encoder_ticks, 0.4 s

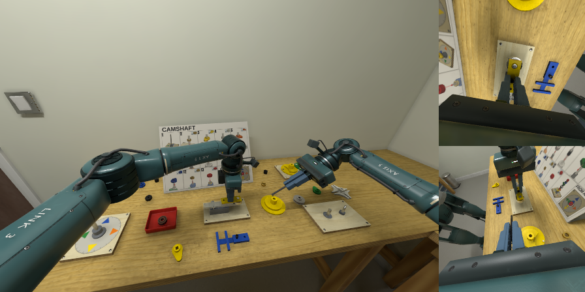R joints 65 54 -58 74 -53 88 -80, 500 -242 964, -12 81 -58, 99 14 -1, 4. L joints 88 0 -92 64 -91 88 -22, 512 -45 898, 0 1 -100, -100 -8 0, 9. Torso joints 354. Base. Camera 121 -1 1311, 89 -1 -46, -1 -100 0
2784,2664,1391,2895,1447,3052,1137,4,3051,2054,1004,2772,1014,3050,1792,9,354,0,0,2048

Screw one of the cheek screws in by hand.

2784,2664,1391,2895,1447,3052,1137,0,3051,2054,1004,2772,1014,3050,1792,17,354,0,0,2048
